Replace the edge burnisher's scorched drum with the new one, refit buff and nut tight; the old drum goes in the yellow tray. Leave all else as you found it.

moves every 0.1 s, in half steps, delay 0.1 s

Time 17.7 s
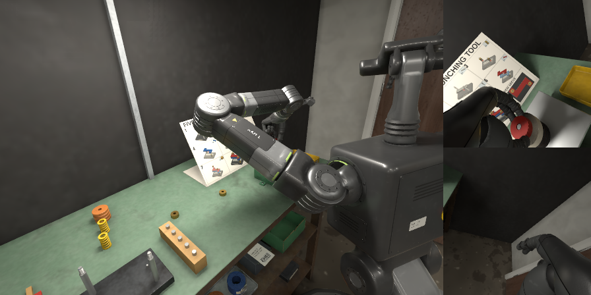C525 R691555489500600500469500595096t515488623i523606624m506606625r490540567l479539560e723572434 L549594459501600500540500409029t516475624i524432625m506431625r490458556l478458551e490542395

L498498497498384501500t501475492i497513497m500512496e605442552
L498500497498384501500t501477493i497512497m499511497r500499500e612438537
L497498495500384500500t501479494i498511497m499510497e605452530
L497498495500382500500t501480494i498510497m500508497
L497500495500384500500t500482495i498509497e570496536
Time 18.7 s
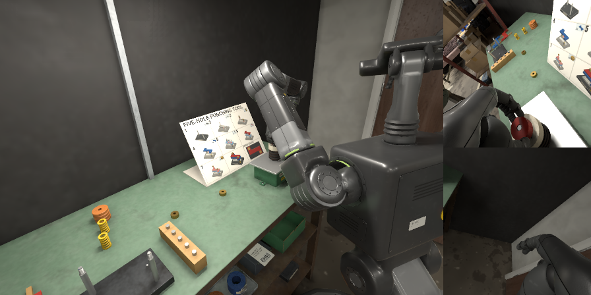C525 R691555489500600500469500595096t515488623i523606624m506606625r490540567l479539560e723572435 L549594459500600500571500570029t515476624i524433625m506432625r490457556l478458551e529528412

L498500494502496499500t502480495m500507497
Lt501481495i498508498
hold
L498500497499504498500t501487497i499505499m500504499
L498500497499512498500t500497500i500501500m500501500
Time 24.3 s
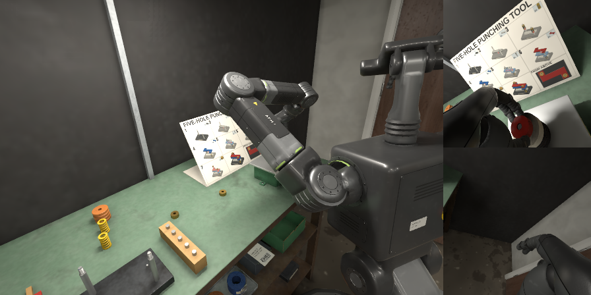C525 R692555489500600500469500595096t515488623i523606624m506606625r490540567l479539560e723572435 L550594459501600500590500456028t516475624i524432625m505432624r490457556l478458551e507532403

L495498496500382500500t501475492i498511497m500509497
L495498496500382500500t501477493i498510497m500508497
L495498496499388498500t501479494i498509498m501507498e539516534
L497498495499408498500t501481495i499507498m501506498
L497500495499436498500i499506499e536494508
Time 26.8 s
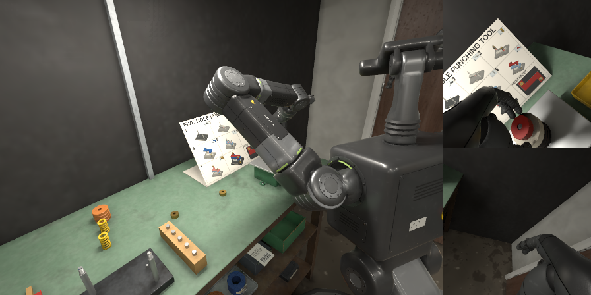C525 R691555489500600500469500595096t515488623i523606624m506606625r490540567l479539560e723572435 L549594458500600500552500415046t515484624i524423625m506423625r490459563l479461558e497529389

L497500499501602497500r500500502l500500501
L497500499501598497500
L499500498499596498500e453588504
L500498500499594498500e465604530
L497500499499600498500e478614550
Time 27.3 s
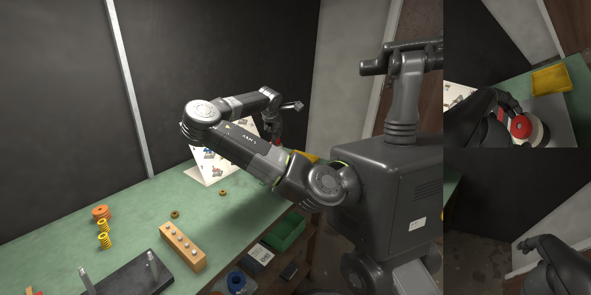C525 R691555489500600500469500595096t515488623i523606624m506606625r490540567l479539560e723573435 L549594458499600500455500411046t515484624i524423625m506423625r490459566l479461559e481548383

L494500499499606498500
L497498499501592497500
L501498497501570497500
L501500497500538500500
L500498496500514500500
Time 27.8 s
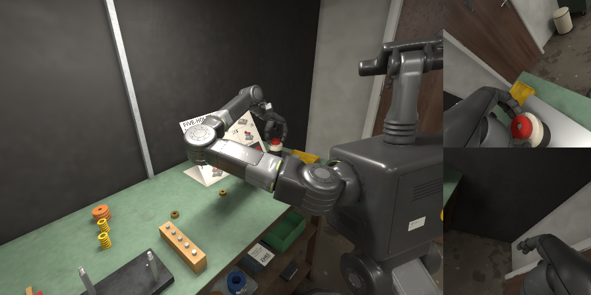C525 R691555489500600500469500595096t515488623i523606624m506606625r490540567l479539560e723573435 L549594459500600500405500470046t515484624i524423625m506423625r490459566l479461559e480567395

L498498497
hold
hold
Lt500495500i500505500m500504500
Lt500489500i500510500m500510500
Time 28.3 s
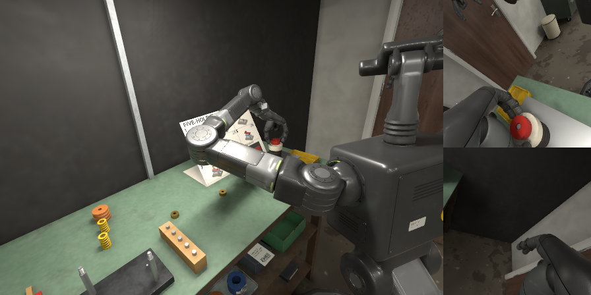C525 R691555489500600500469500595096t515488623i523606624m506606625r490540567l479539560e723573435 L549594458500600500403500476046t515484624i524423625m506423625r490459566l479461559e481567396

Lt500491499i500504500m500503500
Lt500501500
Lt501494499i499504499m500504499
Lt502477493i499513497m500513496r500500498l500499498
Lt504462485i498521494m499520493r500500497l501500497
Lt504460482i497522493m499521491l501499497
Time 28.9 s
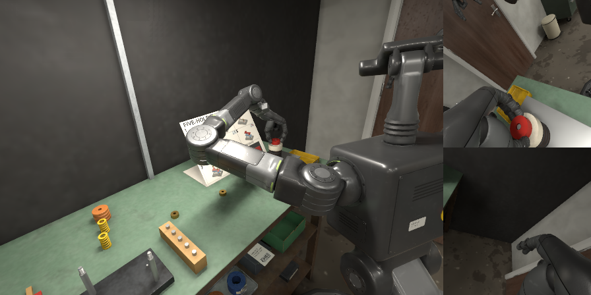C525 R691555489500600500469500595096t515488623i523606624m506606625r490540567l479539560e723573435 L549594458500600500403500476030t515475624i524431625m506429625r490459565l479461559e481567396

L498498497500488500500t504461483m499521492r500500497l501499497
L499498498500462500500t504463485i497520494m500519493r500500497
L499498498500434500500t504467487i498518495m500517494l500500498
L498498497500414500500t503471490i498515496m500515495r500500497l500500498e489458453
L496498498500404500500t502478493i498512497m500512496l500500498
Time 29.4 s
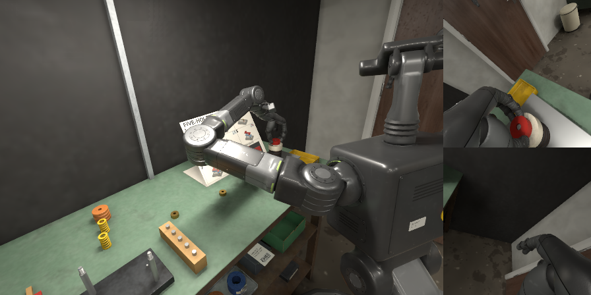C525 R691555489500600500469500595096t515488623i523606624m506606625r490540567l479539560e723573435 L549594458500600500412500452028t515474624i524432625m506431625r490459561l479460554e479566392

L496498498500398500500t502483495i499510497m500509497r500499497l500499498
L496498498501398502500t501488497i499507498m500507498l500499498e517440489
L496498498501396502500t501489498r499499498
L496498498500394500500t501485496i498509498m500509497r499499499l500499499
L496498498500388500500t502480494i498512497m500511496e560432545
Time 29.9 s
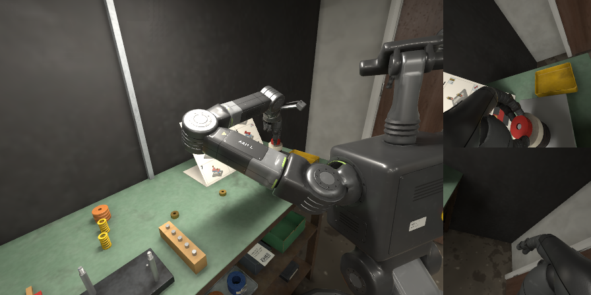C525 R691555489500600500469500595096t515488623i523606624m506606625r490540567l479539560e723573435 L549594458500600500480500402030t515475624i524431625m506430625r490458557l479459551e481551386

L496498498500384500500t502478493m500512496r500499499
L496498498500384500500t501476493i498514497e592426558
L496498498500382500500t501475492i497514496m499512496
L496498498499384503500e601448557
L496500498498384501500t501477493i498512497m500510497e609446544
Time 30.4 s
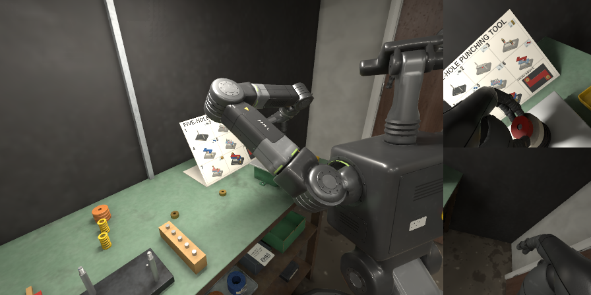C525 R691555489500600500469500595096t515488623i523606624m506606625r490540567l479539560e723572435 L549594459501600500572500431029t516475624i525432625m506431625r490457556l478458551e500535399

L495498496498384501500t500479494i498510497m500509497e612446530
L495498496500382500500t500480494m500508497
L497498495500382500500t500480495i498508498m500507498e569502541
L497500495499382498500t500481495m500506498
L497498495499400498500
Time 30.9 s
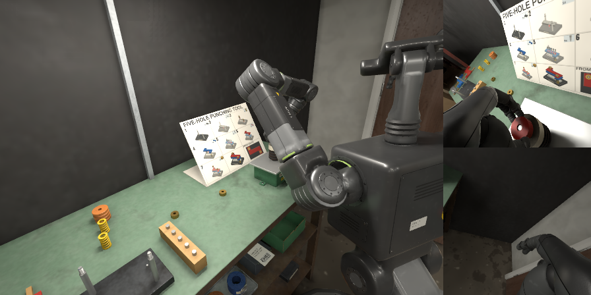C525 R692556489500600500469500595096t515488623i523606624m506606625r490540567l479539560e723572435 L549594459500600501599500516029t516476624i524433625m506432625r490457556l478458551e523527409

L497500495499422498500t501481495i499507498e534504519
L498500494499452498500e538488504
L500498496500478500500
hold
Lt504480495
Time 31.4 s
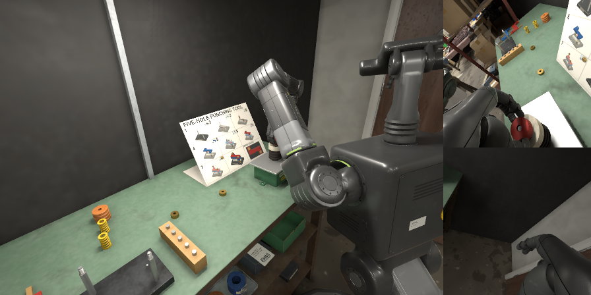C525 R691555489500600500469500595096t515488623i523606624m506606625r490540567l479539560e723573435 L549594459499600500565501576029t514477624i524433625m506432625r490457556l478458551e531527412

hold
L498500497501502497500t503485497i499505499m500505499
L498500497501510497500t500496500i500501500m500501500
L498500497501524497500t499501500i500499500m500499500
L498500497499550498500t499501500i500499500m500498500
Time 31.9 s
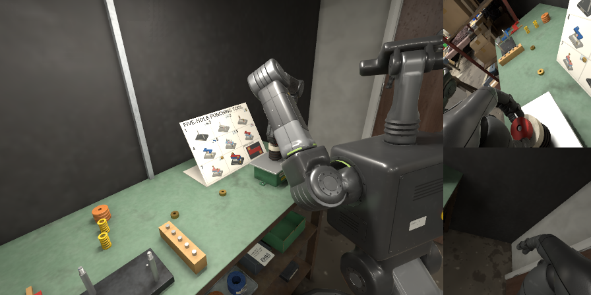C525 R691555489500600500469500595096t515488623i523606624m506606625r490540567l479539560e723572435 L549594459499600500566500575031t514477625i524433625m506432625r490457556l478458551e531527412

L498500497499574498500t499501500i500498500m500498500e489484479
L500500496499596498500t499501500i500497500m500497500
L502498496499608498500t499504499i500493500m500494500r500501502l500501501
L501498497501612497500t500505499i500493500m500494500r500501504l500502504e450484456
L499498498502612499500t501503500l500501503
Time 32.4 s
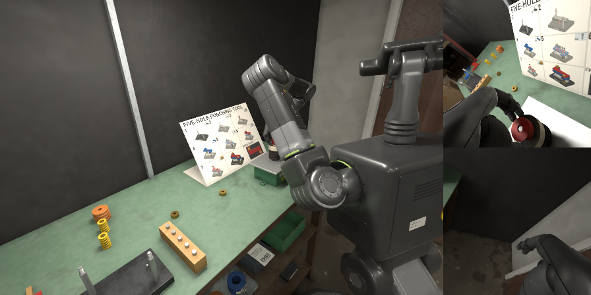C525 R691555489500600500469500595096t515488623i523606624m506606625r490540567l479539560e723573435 L549594458500600500599500517039t514482625i524428625m506427625r490458556l478458551e525523406

L499500498502612499500t501500500i500497500m500498500r500501506l501501505
L501498497500614500500e412516448
L499498498500612500500r500501505l500500503
L499498498500612500500r500500502l500500502e403544446
L498500497501610497500r500500502
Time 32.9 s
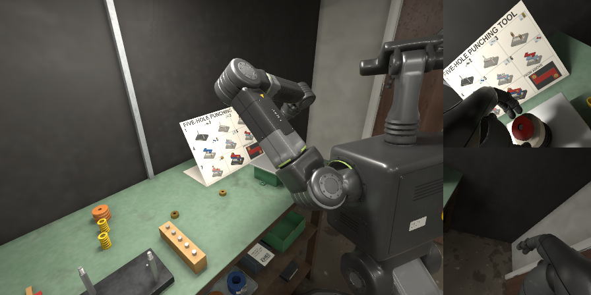C525 R691555489500600500469500595096t515488623i523606624m506606625r490540567l479539560e723572435 L549594459500600500567500426047t515484624i524423625m506423625r490460564l479460557e505525393

L498500497501610497500e411568450
L499500498502606499500l500500501
L499498498502600499500
L499498498499596498500
L498498501499594498500e461594518
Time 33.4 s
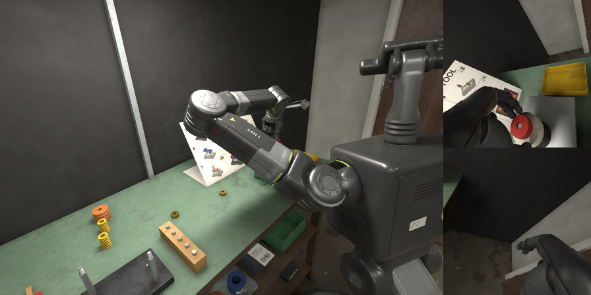C525 R691555489500600500469500595096t515488623i523606624m506606625r490540567l479539560e724572434 L549594458499600500479500402046t515484624i524423625m506423625r490460566l478460559e484542382

L498500501499596498500e468614539
L494502499499604498500e488610555
L496500498499600498500
L499500498499582498500
L501496497501554497500
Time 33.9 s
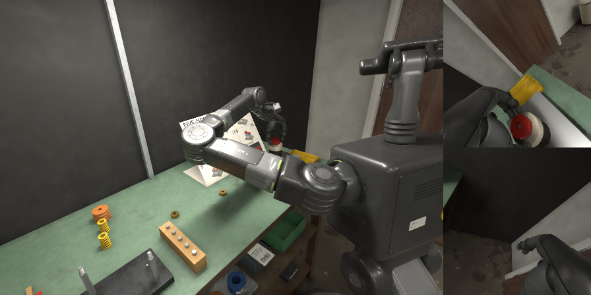C525 R691555489500600500469500595096t515488623i523606624m506606625r490540567l479539560e724572434 L549594458500600500412500453046t515484624i524423625m506423625r490460566l478460559e479565392

L501498497502526499500
L500498496500508500500
L498498497
hold
Lt500498500i500502500m500502500
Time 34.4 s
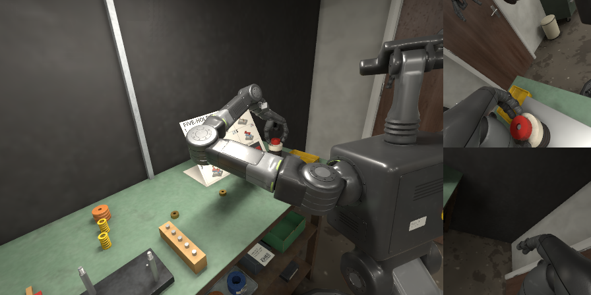C525 R691555489500600500469500595096t515488623i523606624m506606625r490540567l479539560e724572434 L549594458500600500403500476046t515484624i524423625m506423625r490460566l478460559e481567396

Lt500492500i500508500m500508500
Lt501497500i500502500m500501500
Lt501484497i499507499m500507498r500500498l501500499
Lt500498500i500503500m500504500r500501500l501501500
Lt500502500i500504500m500501500r500500501
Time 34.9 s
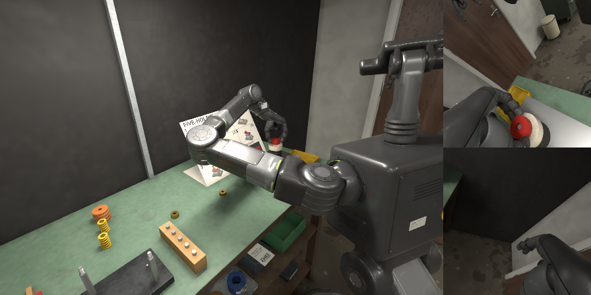C525 R691555489500600500469500595096t515488623i523606624m506606625r490540567l479539560e724572434 L549594458500600500403500476032t515475623i524429625m506428625r490460565l479460559e481567396

Lt501490498i499505499m500505498r500500499
Lt503472491i498513497m500513495r500500497l500500498
L498498497500496500500t505459482i498520493m499520491
L498498497500474500500t504461483m499520492r500500497l501500497
L499498498500448500500t504461483i497521493m500521492r500500497l501499497
L499498498501422502500t504464484i497520494m500519493r500500497e485468458
